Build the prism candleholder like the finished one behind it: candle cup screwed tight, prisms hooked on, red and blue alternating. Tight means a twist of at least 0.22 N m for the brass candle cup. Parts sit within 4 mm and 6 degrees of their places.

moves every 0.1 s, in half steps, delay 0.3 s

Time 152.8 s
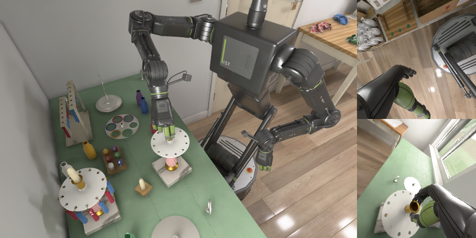C547 R489649378500600500511500401023t514527624i523567625m506564625r490541556l478541551e461590473 L610733406560562550531424557096t515512623i521394624m504394625r487393622l472396602e660670416

R503498502499602502500
R504498501500610503500
R504498501500612503500
R504496501500612503500e573488415
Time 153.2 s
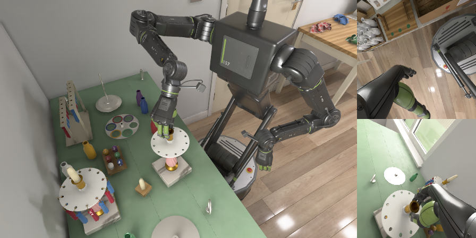C547 R489649379501600500451501413023t515527624i523567625m506564625r490543556l478542551e464590467 L609733406560562550531424557096t515512623i521394624m504394625r487393622l472396602e660670416

R504496498500612503500
R504496498500600503500e560530430
R504496498500578503500e542546449
R503496500500550503500
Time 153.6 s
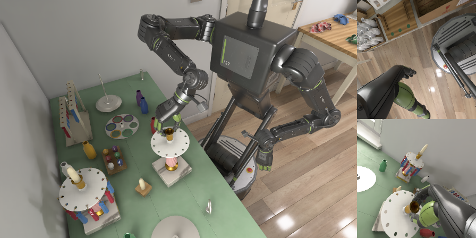C547 R489650379501600500403501477024t515526624i523567625m506563625r490543556l478542551e475588450 L610733406560562550531424557096t515512623i521394624m504394625r487393622l472396602e660670416

hold
hold
R500496500500500500500
hold
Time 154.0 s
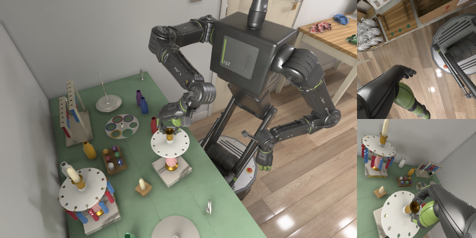C547 R490650379500600500406500534024t514526624i523567625m506564625r490543556l478542551e484594439 L610733406560562550531424557096t515512623i521394624m504394625r487393622l472396602e660671416

Rt502504499i500497499m500498499
Rt499500500i500500501m500500501
Rt500498500i500502500m500502500
Rt500496500i500504500m500504500
Rt501496500i500504499m500504499
hold
Rt501500500m500502500
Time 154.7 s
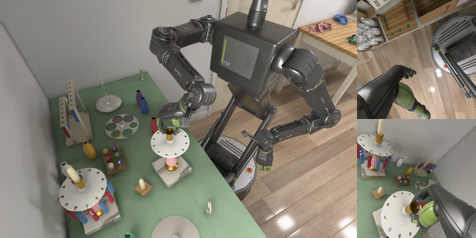C547 R490650379500600500407500536026t513525624i524568626m506565626r490543556l478542551e485594439 L610733406560562550531424557096t515512623i521394624m504394625r487393622l472396602e660670416

Rm500502500
R500498503500490500500t501500500m500504500r500497503l500499501
R500498503500470500500m500503500r500498506l501498505
R498498503500444500500r500499505l500498504e472470532
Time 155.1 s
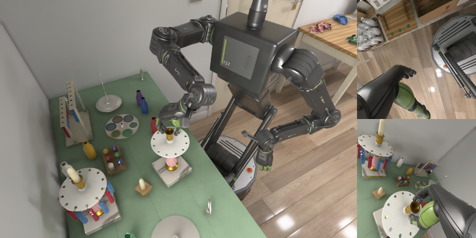C547 R490650379500600500407500536033t514522624i524572625m506569625r490543556l478542551e485594439 L610733406560562550531424557096t515512623i521394624m504394625r487393622l472396602e660671416

R495498504501418498500r500500503l501498506e460460550
R497498505501404498500t500499501r500500502
R498500503501400498500r500500502l501499504
R499498502500400497500r500500502
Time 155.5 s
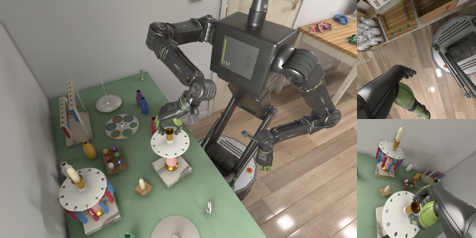C547 R490650378500600500400500506035t515522624i524572625m506572625r490541561l478540555e482591442 L610733406560562550531424557096t515512623i521394624m504394625r487393622l472396602e660670416

R499500502500400497500r500500502
R499500502501400498500r500500502
R497498500501402498500r500500502
R497498500500408497500e470526550
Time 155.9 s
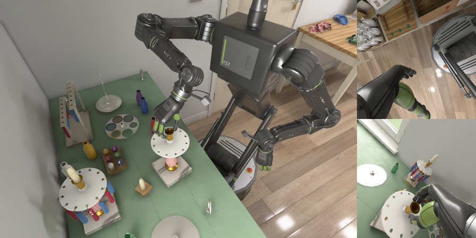C547 R489650379500600500424500435036t515521625i524572625m506572625r490540564l479539559e470589457 L610733406560562550531424557096t515512623i521394624m504394625r487393622l472396602e660671416

R497500500500416497500
R500500500500420497500
R500500500500424497500
R500498500498424499500
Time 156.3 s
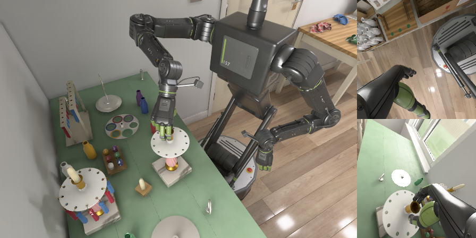C547 R489649379499600501485501401036t515521625i524572625m506572625r490540566l479539559e461594470 L610733406560562550531424557096t515512623i521394624m504394625r487393622l472396602e660670416

R501498498500420500500e505566476
R501498498500412500500
R502500501501404498500
R502498501500400500500
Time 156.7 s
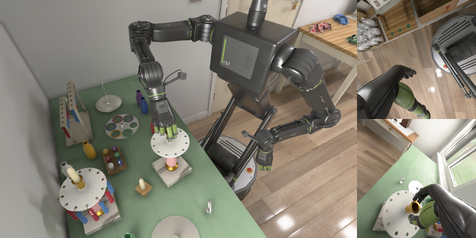C547 R489649378500600500541500409036t515521625i524572625m506572625r490540566l479539559e459602472 L610733406560562550531424557096t515512623i521394624m504394625r487393622l472396602e660670416

R503498500498404499500e550496420
R503496500498422499500
R500494503500446500500
R499496504500472500500
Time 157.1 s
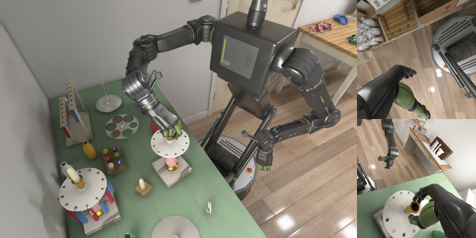C547 R489650378500600500591500458036t515521625i524572625m506572625r490540566l479539559e465612460 L609733406560562550531424557096t515512623i521394624m504394625r487393622l472396602e660670416

R499498504499490502500
hold
hold
hold
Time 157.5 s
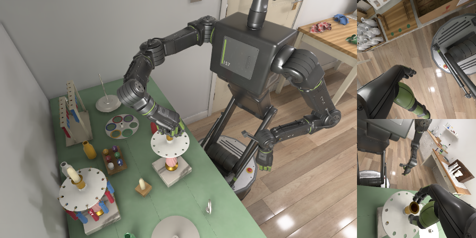C547 R490649377501600500600499491036t515521625i524572625m506572625r490540566l479539559e473610448 L610733406560562550531424557096t515512623i521394624m504394625r487393622l472396602e660671416

Rt500502500i500499500m500499500
Rt500506500i500496500m500495500
hold
Rt500506500i500496500m500495500
Rt500500499i500496500m500495500
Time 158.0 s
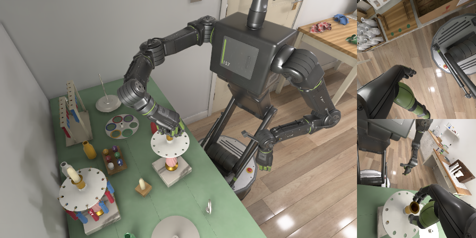C547 R489650377500600500600500492035t515522625i524572625m506572625r490540566l479539559e473610448 L610733406560562550531424557096t515512623i521394624m504394625r487393622l472396602e660671416

Ri500498500m500495500
R500498503i500501500m500495500
Rt500503500i500499500m500500499
Rt501509499i499497499m500499499r500500499l500501499
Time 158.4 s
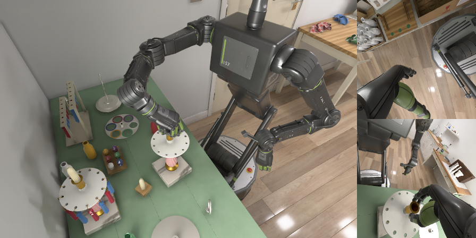C547 R489649377500600500600500492027t515525625i524568625m506565625r490540566l479539559e473610448 L610733406560562550531424557096t515512623i521394624m504394625r487393622l472396602e660671416

Rt501511498i499495499m500498498r500500497l500500497
Rt500506499i500497499m500498499
R500498503500514500500t500506499i500496499m500497499r500500497l501500497
R499498504500538500500t500507499r500500497l501501498
R499498504500566500500t501508498m500496499l501501498e452500564
R498500506499592502500i499496499r500500497l500500498
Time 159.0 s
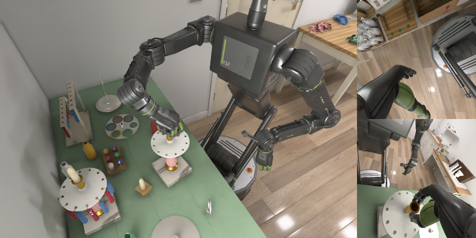C547 R489650377500600500600500491025t515526624i524568625m507565625r490540563l479539557e473610448 L610733406560562550531424557096t515512623i521394624m504394625r487393622l472396602e660671416

R498498506499600502500t503509498i499495499m499495499l500500498e452478581
R498498506500596500500t503510498m499495498r500501497l500500498
R501500506500592500500t503511498i499494499m499494498l500501498e478456555
R501500506499586502500m500494498
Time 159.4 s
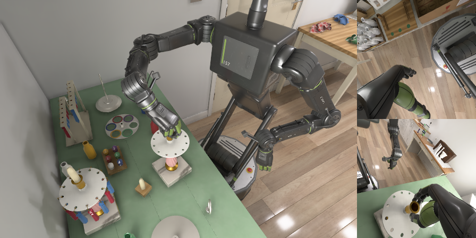C547 R489650377499600500585501447024t513526624i524567625m507565625r490540560l479540554e464610461 L610733406560562550531424557096t515512623i521394624m504394625r487393622l472396602e660670416

R501500506499580502500t504510498r499501498l500501499
R501500506499580502500l500501499
R501498506499584502500e508480489
R502498504499586502500
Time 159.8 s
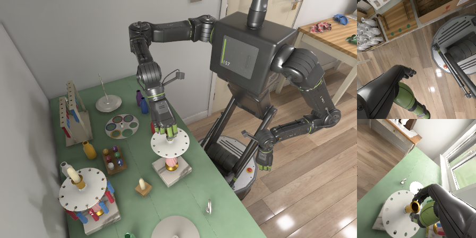C547 R489650378500600501532501405023t513527624i524567625m506564625r491541557l479540552e459601472 L610733406560562550531424557096t515512623i521394624m504394625r487393622l472396602e660670416

R502498504500594503500
R503498502500604503500
R503498502500610503500e553478420
R503496502500612503500
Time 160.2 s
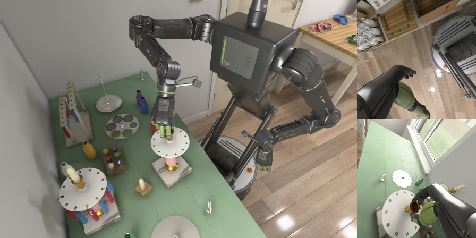C547 R489650379501600500472500404023t514527624i524567625m506564625r490542556l478541551e461596470 L609733406560562550531424557096t515512623i521394624m504394625r487393622l472396602e660670416

R504496501500614503500
R504496501500612503500
R504496501502594504500
R503496500500572503500
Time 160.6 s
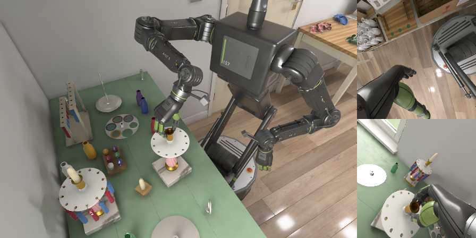C547 R489650379501600500412501453023t514527624i524567625m506564625r490542556l478541551e470592455 L610733406560562550531424557096t515512623i521394624m504394625r487393622l472396602e660671416

R503496500500544503500
R502496501502518501500
hold
hold
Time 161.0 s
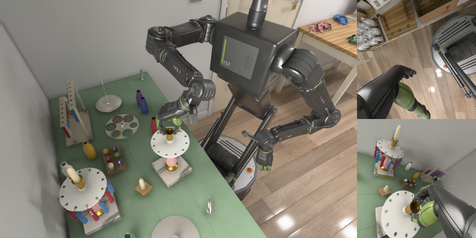C547 R490650379500600500402500522023t514527624i524567625m506564625r490542556l478541551e481596442 L610733406560562550531424557096t515512623i521394624m504394625r487393622l472396602e660671416

Rt503507499i499496499m500496499r500501500
Rt501502500i500499500m500499500r500501500
Rt500498500i500502500m500502500r500499500
Rt500496500i500503500m500503500r500499500
Rt500494500i500505500m500507500r500499501l500500501
Rt501496500i500505500m500507499r500499504l500500503
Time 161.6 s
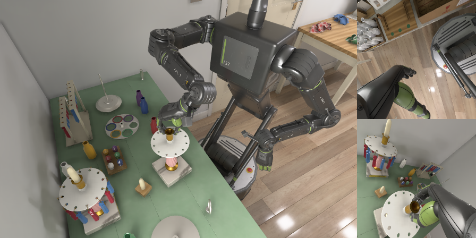C547 R490650379500600500404500529025t514526624i524568626m506565626r490542556l478541551e483596440 L610733406560562550531424557096t515512623i521394624m504394625r487393622l472396602e660671416

Ri500502500l500499503
Rm500501500r500499507l501498505
R499498504500494500500l500499503
R499498502500476500500m500499500r500500504l500500503e488486513
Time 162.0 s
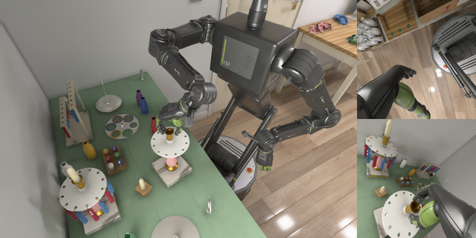C547 R490650379500600500404500529036t514521624i524573626m506572625r490541559l478541553e483596440 L610733406560562550531424557096t515512623i521394624m504394625r487393622l472396602e660671416

R498498503500452500500r500500502l500500502e477466528
R498498503498426499500r500500502
R497498505500408497500l501500501
R497498505501402498500l501500501
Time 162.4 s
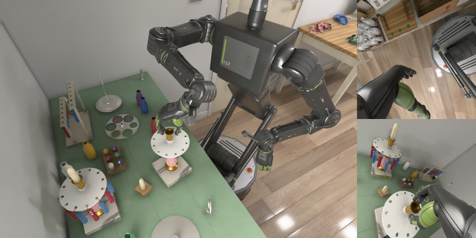C547 R490650378500600500401500517036t514521624i524573626m506572625r490540564l478540557e482595441 L610733406560562550531424557096t515512623i521394624m504394625r487393622l472396602e660670416

R498498503501402498500
R499500502501402498500
R500500500500402497500l500500501
R500500500500402497500e462520564
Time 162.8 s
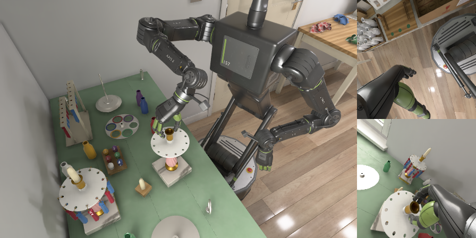C547 R489650379500600500413500450036t515521624i524573626m506572625r490540566l479540559e471591453 L610733406560562550531424557096t515512623i521394624m504394625r487393622l472396602e660670416

R497498500500406497500
R497498500500412497500
R498500499500418497500
R498498499498420499500
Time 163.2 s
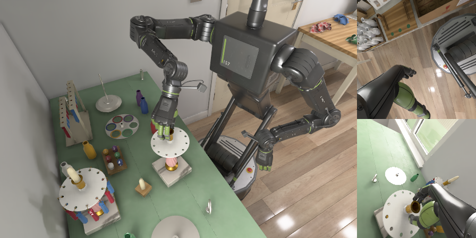C547 R489650379500600501469501405036t515521624i524573626m506572625r490540566l479540559e462595468 L610733406560562550531424557096t515512623i521394624m504394625r487393622l472396602e660670416

R500498500500418500500
R500498500500418500500e509530474
R503498500501412498500
R503498500501406498500
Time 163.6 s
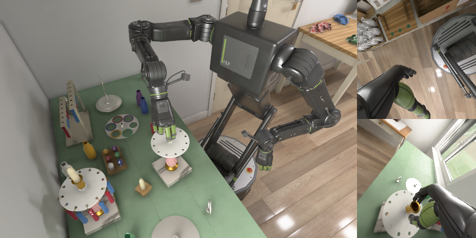C547 R489650378500600500531500405036t515521624i524573626m506572625r490540566l479540560e459602473 L610733406560562550531424557096t515512623i521394624m504394625r487393622l472396602e660670416

R503498500498402499500e541518426
R503498500498404499500
R503496502498420499500
R502498504500442500500
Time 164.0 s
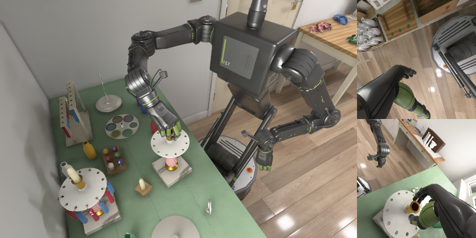C547 R489650378500600501583500445036t515521624i524573626m506572625r490540566l479540560e462609463 L610733406560562550531424557096t515512623i521394624m504394625r487393622l472396602e660671416

R500496503500470500500
R500496503499490502500
hold
R498498503
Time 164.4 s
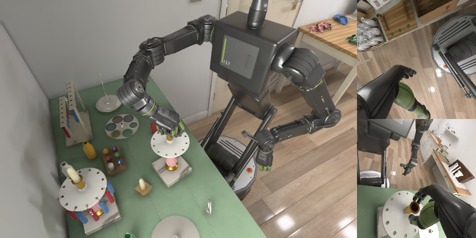C547 R490650377501600500600499494036t515521624i524573626m506572625r490540566l479540560e473610448 L610733406560562550531424557096t515512623i521394624m504394625r487393622l472396602e660670416

Rt500505500i500494500m500495500
hold
Ri500494500m500495500
Rt501500500i500493500m500495500
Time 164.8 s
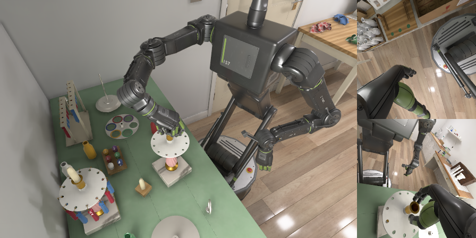C547 R489650378500600500600500496036t515521624i524573626m506572625r490540566l479540560e474609447 L610733406560562550531424557096t515512623i521394624m504394625r487393622l472396602e660670416

Ri500499500m500495500
Rm500495500
Rm500495500
Rt500505499i499493498m500499499
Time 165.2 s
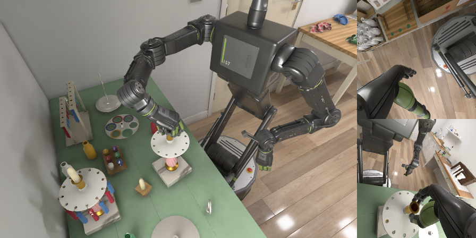C547 R489650377500600500600500496027t515524625i524567626m506565625r490540566l479540560e474609447 L610733406560562550531424557096t515512623i521394624m504394625r487393622l472396602e660670416

Rt500509498i499491498m500498498r500500497l500500498
Rt500509498m500498498
R499498504500504500500m500497499r500500497l501500497
R498498503500522500500r500500497
R497498505500544500500t501508499r500500497l501501498e463500542
R497500505499572502500t502509498m500496498r500500497l500500498
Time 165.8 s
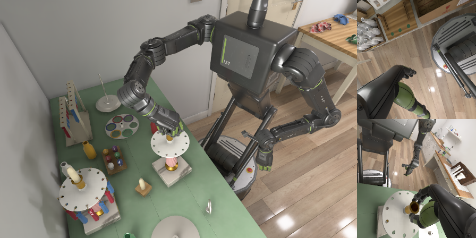C547 R489650377500600500600500495025t515525624i524566626m506564625r490540564l478540558e474609447 L610733406560562550531424557096t515512623i521394624m504394625r487393622l472396602e660670416

R497500505500592503500t503510498i498492498r500500497l500500498e445494584
R495500507500600500500t503511498i498491498m500495498l500500498
R498500506498600499500r500501497l500501498e465456573
R498500506499590502500l500501498
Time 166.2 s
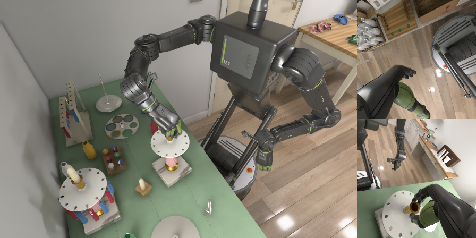C547 R489650378499600500590501456024t514525624i524566626m506564625r490540561l479540555e467610456 L610733406560562550531424557096t515512623i521394624m504394625r487393622l472396602e660670416

R498500506499582502500l500501498
R498500506499578502500
R500500507499576502500r500501499l500501499
R500500507500578500500e509476491
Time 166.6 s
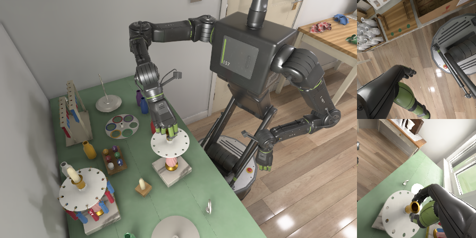C547 R489649378500600501540501409024t514526624i524566626m506564625r490541558l478541553e459602471 L610733406560562550531424557096t515512623i521394624m504394625r487393622l472396602e660670416

R501500506500584500500e510508473
R501500506500594503500t503510498r499501499
R503500507500602503500
R504498505500604503500
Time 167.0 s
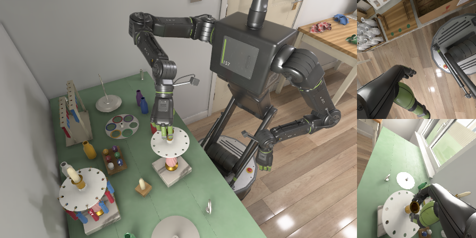C547 R489650378501600500484500401024t514526624i524566626m506564625r490541557l478542551e460593472 L610733406560562550531424557096t515512623i521394624m504394625r487393622l472396602e660670416

R502498504500604503500e554486421
R503498502500604503500
R505498503500604503500
R506496502500604503500
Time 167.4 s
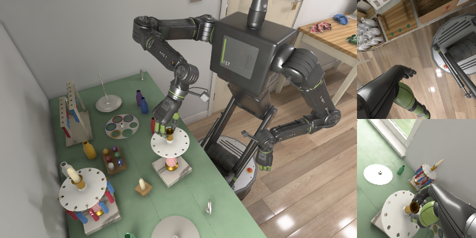C547 R489650379501600500421501439024t515526624i524566626m506564625r490542556l478542551e466593461 L610733406560562550531424557096t515512623i521394624m504394625r487393622l472396602e660670416

R504496501500592503500
R504496501500572503500
R505496503499546502500
R505496503500522500500t505511498r500501500
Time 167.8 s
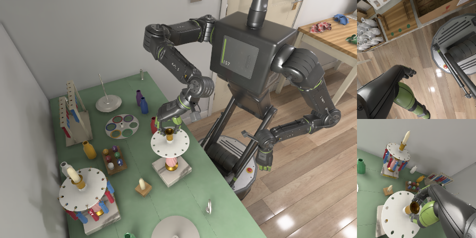C547 R489650379500600500401500511024t514525624i524565626m506564625r490542556l478542551e478594445 L610733406560562550531424557096t515512623i521394624m504394625r487393622l472396602e660670416

hold
hold
Rt504508498i499494498m500495498
Rt501503499i500498499m500498499
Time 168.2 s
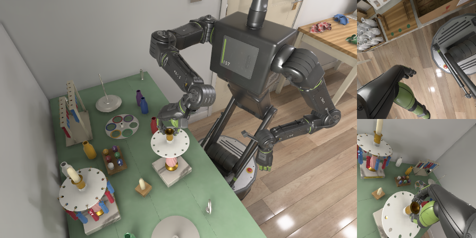C547 R490650379500600500408500539024t513526624i524565626m506564625r490542556l478542551e484597439 L610733406560562550531424557096t515512623i521394624m504394625r487393622l472396602e660670416

Rt500499500i500501500m500501500
Rt500497500i500503500m500503500
Rt500494500i499504500m500505500
Rt501494500i499507499m500507499r500498503l501498503
R499498504t501498500i499506499r500497504l500499503
Ri499503499m500502500r500498506l501498505
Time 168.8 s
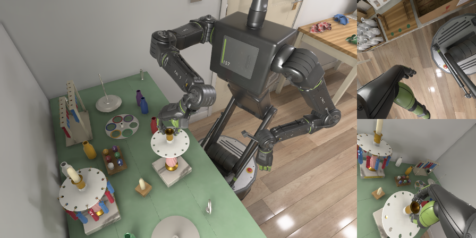C547 R490650379500600500408500538028t513525624i525568626m506567626r490543556l478542551e485597438 L610733406560562550531424557096t515512623i521394624m504394625r487393622l472396602e660670416

R498498503500496500500t501501500i500499500l500499503
R499498502500478500500
R498498503500454500500r500500502l500500502e478474524
R498498503500428500500r500500502e464458543
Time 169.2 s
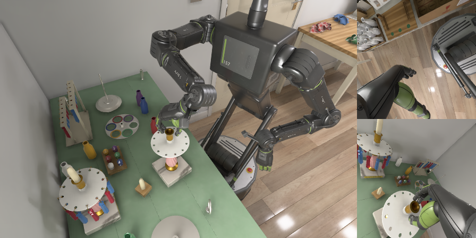C547 R490650379500600500408500538038t514520624i524575625m506573625r490540560l478540555e485597438 L610733406560562550531424557096t515512623i521394624m504394625r487393622l472396602e660670416

R497498505501408498500r500500502
R498500506500398497500r500500502l501500501
R498500503500396497500r500500502l501500501
R499500502501396498500
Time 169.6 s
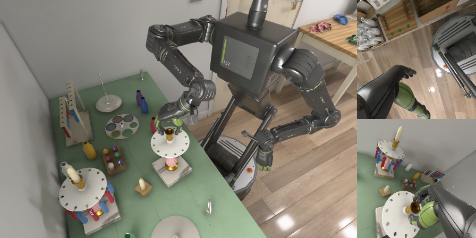C547 R490650378500600500400500506037t515521624i524573625m506572625r490540564l478540558e480592444 L610733406560562550531424557096t515512623i521394624m504394625r487393622l472396602e660671416

R497498500501396498500l500499501
R497498500500400497500
R499500502500404497500e468524556
R500498500500410497500
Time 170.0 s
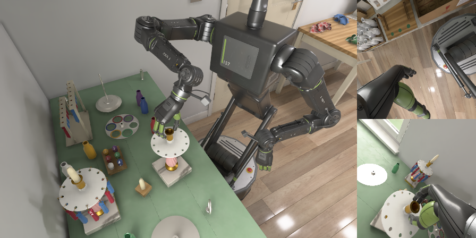C547 R489650379500600501425500434037t515521624i524573625m506572625r490540566l479540559e467592459 L610733406560562550531424557096t515512623i521394624m504394625r487393622l472396602e660670416

R498498499500416497500
R498500499500420497500
R498498499498420499500
R501496498498418499500e505560476
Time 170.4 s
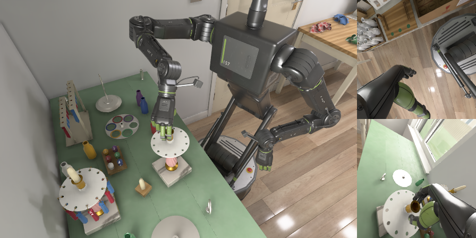C547 R489650379499600501488501401037t515521624i524573625m506572625r490540566l478539560e460597472 L610733406560562550531424557096t515512623i521394624m504394625r487393622l472396602e660670416

R503498500500412500500e518580454
R502500501501402498500
R502500501501410498500
R503496500498430499500
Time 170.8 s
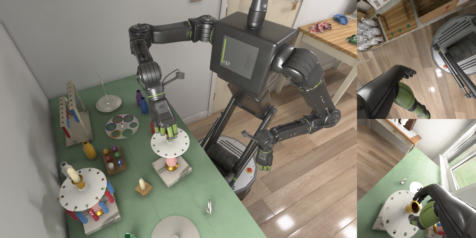C547 R489649378500600500546500411037t515521624i524573625m506572625r490540566l478539560e459607471 L610733406560562550531424557096t515512623i521394624m504394625r487393622l472396602e660670416

R503498502497456500500
R500498503499482502500
hold
R498498503
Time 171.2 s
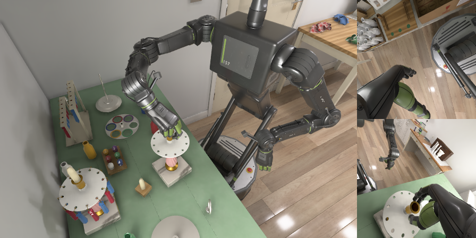C547 R489650378501600500590500456037t515521624i524573625m506572625r490540566l478539560e466615458 L610733406560562550531424557096t515512623i521394624m504394625r487393622l472396602e660670416

hold
hold
Rt500505500i500495500m500495500
hold
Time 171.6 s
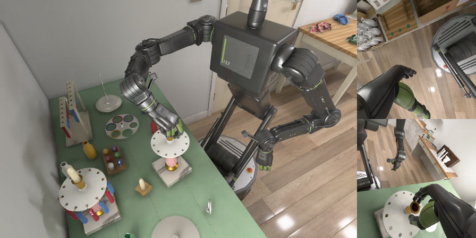C547 R489650378500600500593500464037t515521624i524573625m506572625r490540566l478539560e467615456 L610733406560562550531424557096t515512623i521394624m504394625r487393622l472396602e660670416

Ri500495500m500495500
Rt500504500i500495500m500495500
Rt500499500i500497500m500495500
Ri499500500m500495500
Rt500503499i499497499m500499499
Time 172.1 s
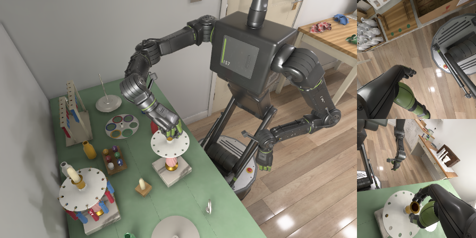C547 R489650378500600500593500463028t515525624i524568626m506568625r490540566l478539560e467615456 L610733406560562550531424557096t515512623i521394624m504394625r487393622l472396602e660670416

Rt501508499i499495499m500498499r500500498l501501499
Rt501510498i500494499m500497498r500500497l501500497
hold
R499498504500506500500m500496498r500500497l501500497
R499498504500524500500r500500497
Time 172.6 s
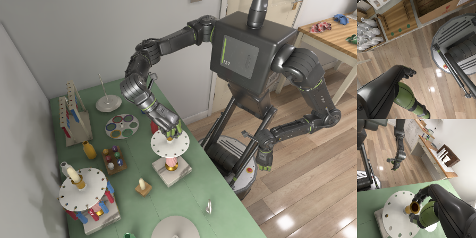C547 R489650378500600500593500463025t515525624i524567626m506565625r490540565l479539559e467615456 L610733406560562550531424557096t515512623i521394624m504394625r487393622l472396602e660670416

R499498504500548500500i499494498l501501498
R498498506499574502500t502508498m499495498r500500497l500500498
R498498506499590502500t504510498i499494498m499494498l500500498e465482563
R500498507499594502500t505510498i498493498r500501497l500500498
